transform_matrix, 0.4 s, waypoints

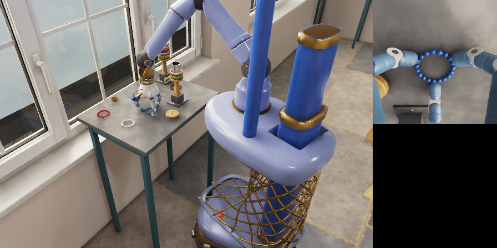R 405 269 804, 0 0 -100, 96 -29 0, 51, tips 0 -34 136, 29 17 136, -29 17 136. Base. Camera -609 892 1609, 62 -51 -60, -64 -76 -2
matrix: 0.291 0.957 -0.003 0.405 0.957 -0.291 -0.002 0.269 -0.003 -0.002 -1.000 0.804; gripper: 0.051; thumb: 0.000 -0.034 0.136; index: 0.029 0.017 0.136; middle: -0.029 0.017 0.136
base: 0.000 0.000 0.000

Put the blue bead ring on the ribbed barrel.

matrix: 0.291 0.957 -0.004 0.405 0.957 -0.291 -0.003 0.269 -0.004 -0.003 -1.000 0.806; gripper: 0.034; thumb: 0.000 -0.031 0.136; index: 0.026 0.015 0.135; middle: -0.025 0.015 0.135
